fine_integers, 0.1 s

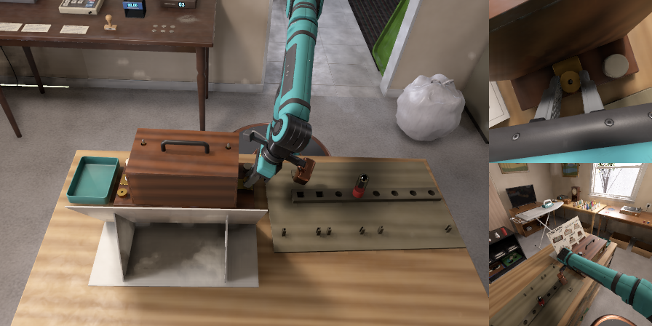R 537 -218 47, -11 -43 -89, -97 25 -1, 25. Camera 1329 -368 954, -68 11 -72, 11 99 5
53679,-21840,4741,16789,-21799,4069,2526

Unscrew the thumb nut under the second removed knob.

53447,-21785,4870,23403,-15853,5621,1736
